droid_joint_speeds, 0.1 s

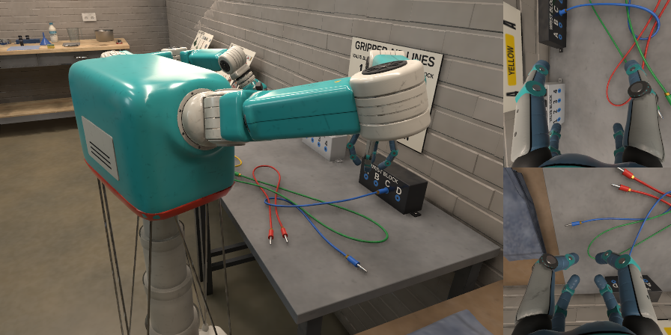R joints 79 103 -71 124 107 -86 14, 334 -415 249, 0 0 -100, 91 42 0, 37, tips 0 -25 124, 25 0 123, 0 25 123, -25 0 123. L joints 75 47 -62 119 67 -69 115, 446 42 224, 38 -44 -81, -87 -46 -15, 126, tips 0 73 123, 73 0 123, 0 -73 123, -73 0 123. Torso joints 529. Base. Camera -374 -835 614, 58 69 -44, 77 -64 0

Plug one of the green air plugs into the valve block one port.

[0.00, 0.00, 0.00, 0.00, 0.00, 0.00, 0.00, 0.71, 0.000, 0.000, 0.000, 0.000, 0.000, 0.000, 0.000, 0.000, 0.000, 0.000, 0.000, 0.000, 0.18, -0.23, -0.09, -0.10, 0.62, -0.72, 0.76, 0.00, 0.000, 0.000, 0.000, 0.000, 0.000, 0.000, 0.000, 0.000, 0.000, 0.000, 0.000, 0.000, 0.000, 0.000, 0.000, 0.00]
